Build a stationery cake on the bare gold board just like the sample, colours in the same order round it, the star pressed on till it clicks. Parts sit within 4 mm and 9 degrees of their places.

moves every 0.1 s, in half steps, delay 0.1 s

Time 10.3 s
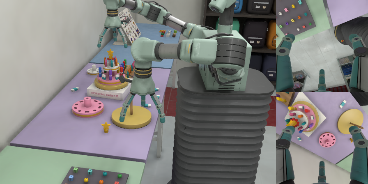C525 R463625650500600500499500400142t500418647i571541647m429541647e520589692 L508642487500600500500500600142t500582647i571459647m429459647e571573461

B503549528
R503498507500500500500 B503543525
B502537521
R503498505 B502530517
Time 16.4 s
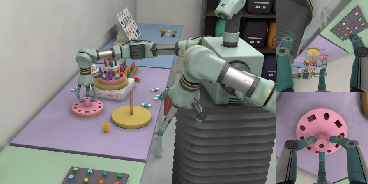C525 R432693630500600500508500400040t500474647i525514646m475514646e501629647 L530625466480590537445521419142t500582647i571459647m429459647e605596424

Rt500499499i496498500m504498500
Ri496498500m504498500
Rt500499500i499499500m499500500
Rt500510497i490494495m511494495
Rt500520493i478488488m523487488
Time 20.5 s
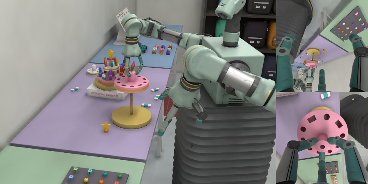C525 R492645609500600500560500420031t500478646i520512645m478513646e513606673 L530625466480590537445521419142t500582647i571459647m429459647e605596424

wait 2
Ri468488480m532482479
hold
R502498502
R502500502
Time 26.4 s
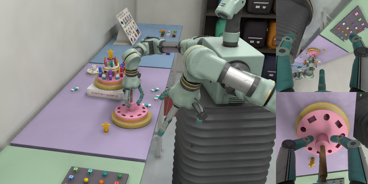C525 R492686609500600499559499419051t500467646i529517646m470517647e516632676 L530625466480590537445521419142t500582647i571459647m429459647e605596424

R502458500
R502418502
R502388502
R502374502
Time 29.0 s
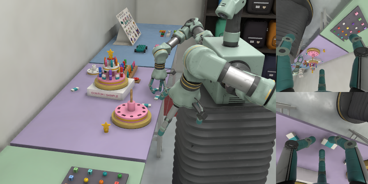C525 R531702675500600500466500406039t500472647i524514647m476514647e583613712 L530625466480591537445521419142t500582647i571459647m429459647e605596424

R500498498
hold
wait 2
R502512498
R500524500500498498500
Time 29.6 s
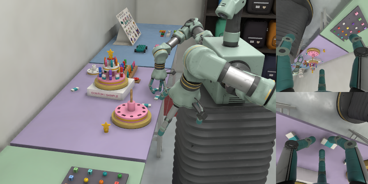C525 R531702674500600500466500406039t500472647i524514647m476514647e583614712 L530625466480591537445521419142t500582647i571459647m429459647e605596424

R500530500
R500526500
R502516500
hold
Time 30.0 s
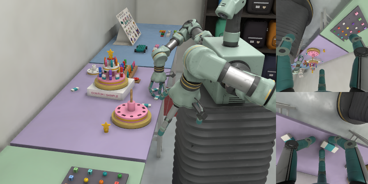C525 R531707674501600500467501406039t500472647i524514647m476514647e580616712 L530625466480591537445521419142t500582647i571459647m429459647e605596424

hold
Rt500504500i496498500m504498500
Rt500505500i495497500
Rt500505500m504497500
Rt500505500i495497500m504497500
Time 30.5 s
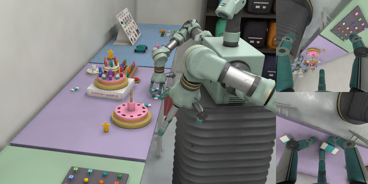C525 R531707674501600500467501406030t500477647i520511647m480512647e580616712 L530625466480591537445521419142t500582647i571459647m429459647e605596424

Rt500505500m504497500 L502498500
Rt500502499i497498499m502499499
Rt500501499i497498498m503499498
hold
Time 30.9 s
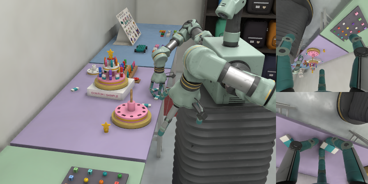C525 R531707674501600500467501406024t500481646i517509646m482510646e580616712 L530625466480591537445521419142t500582647i571459647m429459647e605596424

Rm502499499
hold
hold
hold
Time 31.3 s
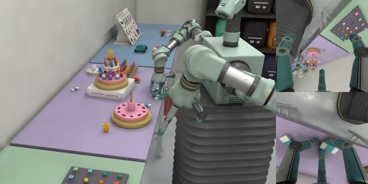C525 R531707674501600500467501406023t500481646i517508646m482509646e580616712 L530625466480591537445521419142t500582647i571459647m429459647e605596424

hold
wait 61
R494480499500498502500
R483458495500492502500
R449428488500478500500
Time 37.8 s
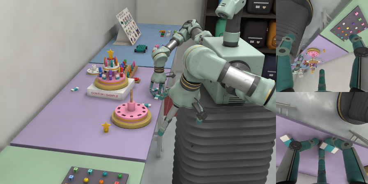C525 R529703674500600500469500405023t500481646i517508646m482509646e581615712 L530625466480591537445521419142t500582647i571459647m429459647e605596424

R415412476500462500500
R377424460500446500500
R355450446500434500500
R345476433500426500500e342562452
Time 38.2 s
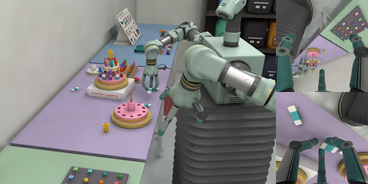C525 R509692668500600500500500400023t500481646i517508646m482509646e568622710 L530625466480591537445521419142t500582647i571459647m429459647e605596424

R345490420500424500500
R350494409500422502500
R358496400500422502500
R368496390500422502500
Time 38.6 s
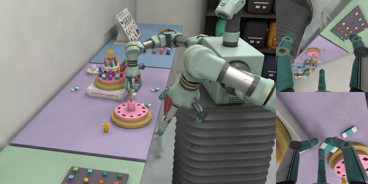C525 R486692655501600500538499408023t500481646i517508646m482509646e541629699 L530625466480591537445521419142t500582647i571459647m429459647e605596424

R377498385500424502500
R396510392500434502500
R419524408500448502500
R451538439500466502500
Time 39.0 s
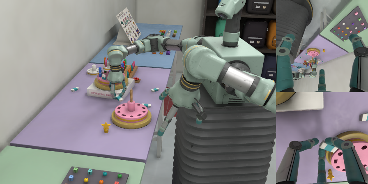C525 R466694635501600500573499432023t500481646i517508646m481509646e521631682 L530625466480591537445521419142t500582647i571459647m429459647e605596424

R477542468
R493534491
hold
hold
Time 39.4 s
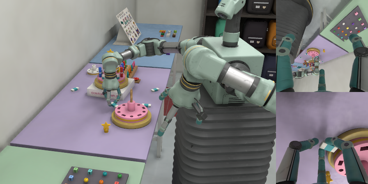C525 R464700632500600499576500436023t500481646i517508646m482509646e518634677 L530625466480591537445521419142t500582647i571459647m429459647e605596424

R502498502500500500500
hold
hold
R504498501
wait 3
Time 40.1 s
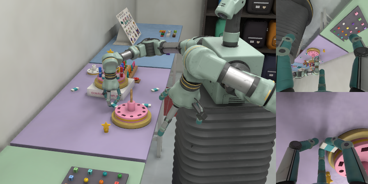C525 R464700632500600500576500436023t500481646i517508646m482509646e518634678 L530625466480591537445521419142t500582647i571459647m429459647e605596424

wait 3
R511492494
R518488487502498502500
R518488487
R514490490
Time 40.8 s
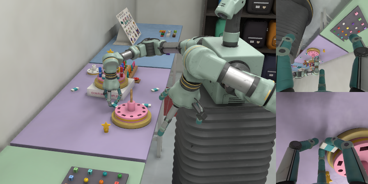C525 R466699631500600500577500436023t500481646i517508646m481509646e518634678 L530625466480591537445521419142t500582647i571459647m429459647e605596424

R509486495500500500500
R509478495
R511470494
R514468490
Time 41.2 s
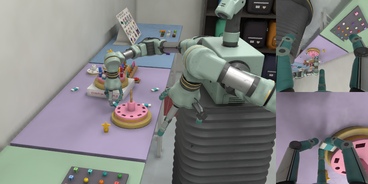C525 R467696630500600500577501436023t500481646i517508646m481509646e518633678 L530625466480591537445521419142t500582647i571459647m429459647e605596424

R516470488i498501500
R518472487
R521476485
R523478485
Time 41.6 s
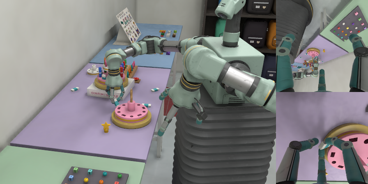C525 R470691627499600500577501436023t500481646i516509646m482509646e518631679 L530625466480590537445521419142t500582647i571459647m429459647e605596424

R520486487m502500500
R516488490
R509486495
R504476499
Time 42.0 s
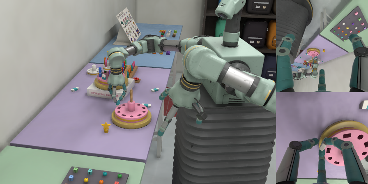C525 R472690625500600500577501436022t500481646i516509646m482509646e518630679 L530625466480590537445521419142t500582647i571459647m429459647e605596424

R504466501500498500500
R510460504500494500500i498499499
R533470509502478502500
R560482518505458507500
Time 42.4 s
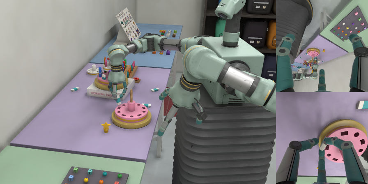C525 R473685625499600501578501438023t500481646i517509646m482509646e518627680 L530625466480591537445521419142t500582647i571459647m429459647e605596424

R593492515506434511500
R614496508505414517500
R622500485505402519500
R619500464503400519500
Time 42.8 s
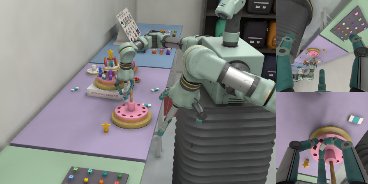C525 R490683627490599502597511479023t500481646i517508646m482509646e527625689 L530625466480590537445521419142t500582647i571459647m429459647e605596424

R605500442501406518500
R585498435498418514500
R559498445496442510500
R536498465497464506500
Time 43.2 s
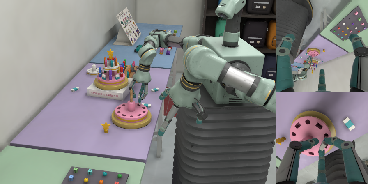C525 R504683617481598496595519524023t500481646i517508646m482509646e527625689 L530625466480591537445521419142t500582647i571459647m429459647e605596424

R517498484
hold
hold
hold
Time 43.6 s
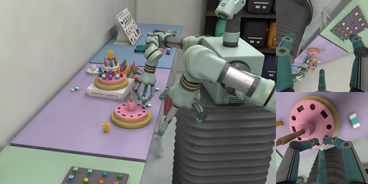C525 R507683614480598493592521534023t500481646i517508646m482509646e526625688 L530625466480591537445521419142t500582647i571459647m429459647e605596424

hold
hold
R502498502
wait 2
R501502504497502504500
R501506506495506507500
R501512506495506507500
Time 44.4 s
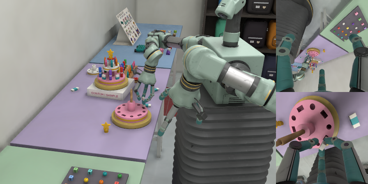C525 R507684614479597492592523533023t500481646i517508646m482509646e527626689 L530625466480590538445521419142t500582647i571459647m429459647e605596424

R503516505
R504522503
R504528501500500502500
R504532503
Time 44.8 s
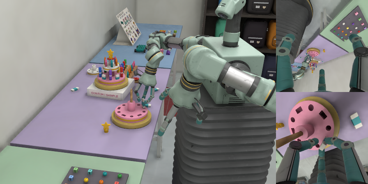C525 R507687615477597491592525531023t500481646i517508646m482509646e529629690 L530625466480590537445521419142t500582647i571459647m429459647e605596424

R504532503m503500499
R504520503
hold
hold
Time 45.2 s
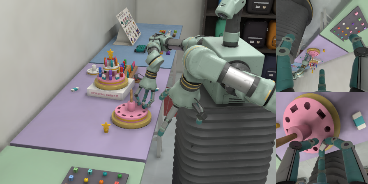C525 R507692615476597491592526531023t500481646i517508646m482509646e529631690 L530625466480590538445521419142t500582647i571459647m429459647e605596424

hold
hold
Rt500499501i499501500m501501500
Rt500496501i503503500m498502500
Rt500494500i505504500m497503500
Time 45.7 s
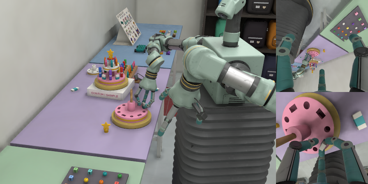C525 R507692615476597491592526531025t500480646i518509646m481510647e529631690 L530625466480590537445521419142t500582647i571459647m429459647e605596424

Rt500495500m497503500
hold
hold
R502486500
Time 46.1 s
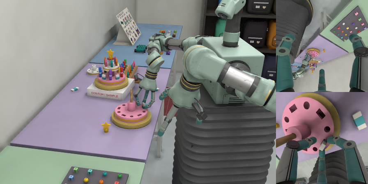C525 R507692615476597491592526531034t500475646i522512646m478513647e529631690 L530625466480591537445521419142t500582647i571459647m429459647e605596424

R500474500
R500460500
R499458504t500497500i502502500m498501500
R501468516500498498500
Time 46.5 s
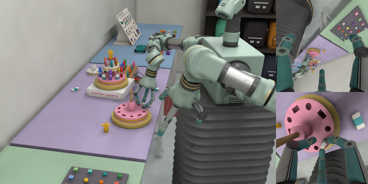C525 R507687615476597491592526531036t500474646i522513646m478513647e529628690 L530625466480591537445521419142t500582647i571459647m429459647e605596424

R506484535501496496500
R517496574503492492500
R524504613504490490500
R529512646506486489500
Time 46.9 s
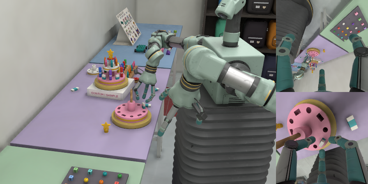C525 R509685625480598491591522534040t500472646i524514646m476514647e539625698 L530625466480590538445521419142t500582647i571459647m429459647e605596424

R531522663506484487500
R531534671506482485500
R531544673508484485500
R531552673508484485500
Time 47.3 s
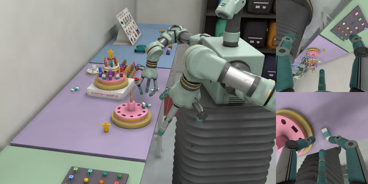C525 R514691652489599493589513544040t500472646i524514646m476514647e566621709 L530625466480590537445521419142t500582647i571459647m429459647e605596424

R533554671510482487500
R532548667508482487500
R530538655510484487500
R523526623508488491500e538494502 Le500498500
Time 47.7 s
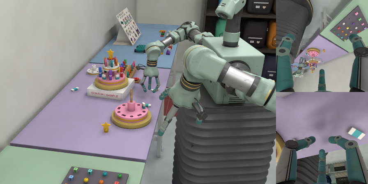C525 R519699677496600496586505552040t500472646i524514646m476514647e581617712 L530625466480590537445521419142t500582647i571459647m429459647e605596424

R517516586507492493500
R511508546
R505502519502498498500
hold
